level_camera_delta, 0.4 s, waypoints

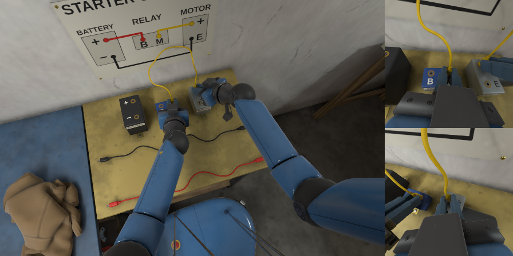R 33 684 442, -52 67 53, 71 0 71, 13. L -58 700 391, -10 51 86, 99 0 12, 13. Base. Camera 767, 2 92 39, 100 -2 0

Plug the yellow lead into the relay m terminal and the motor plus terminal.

R500503499497500497487 L498502499496500501487 B500500500
